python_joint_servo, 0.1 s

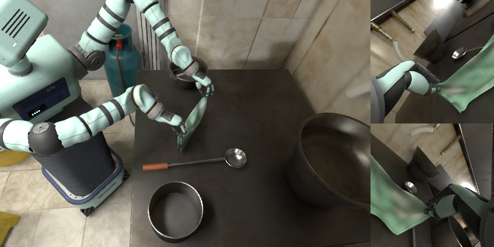R joints 119 2 -78 62 64 -85 108, 593 246 945, 39 9 -92, 89 22 40, 0, tips 13 32 105, 18 44 106, 4 43 105. L joints 6 143 -20 113 26 -12 126, 552 463 946, 30 5 -95, -93 -18 -31, 0, tips 12 -31 105, 20 -41 105, 3 -41 105. Torso joints 132. Camera 845 -116 1613, -33 49 -81, 77 63 7
right.servo_j([2.069, 0.030, -1.365, 1.082, 1.109, -1.488, 1.888])
right.gripper.move(0.000)
right.move_thumb(0.013, 0.032, 0.105)
right.move_index(0.018, 0.044, 0.106)
right.move_middle(0.004, 0.043, 0.105)
left.servo_j([0.113, 2.488, -0.352, 1.968, 0.447, -0.214, 2.203])
left.gripper.move(0.000)
left.move_thumb(0.012, -0.031, 0.105)
left.move_index(0.020, -0.041, 0.105)
left.move_middle(0.003, -0.041, 0.105)
torso.move(0.132)

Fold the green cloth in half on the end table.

right.servo_j([2.069, 0.041, -1.394, 1.132, 1.108, -1.505, 1.945])
right.move_thumb(0.014, 0.044, 0.101)
right.move_index(0.017, 0.035, 0.103)
right.move_middle(0.004, 0.039, 0.103)
left.servo_j([0.178, 2.431, -0.394, 2.016, 0.416, -0.274, 2.199])
left.move_thumb(0.014, -0.045, 0.100)
left.move_index(0.017, -0.032, 0.101)
left.move_middle(0.003, -0.039, 0.103)
torso.move(0.131)
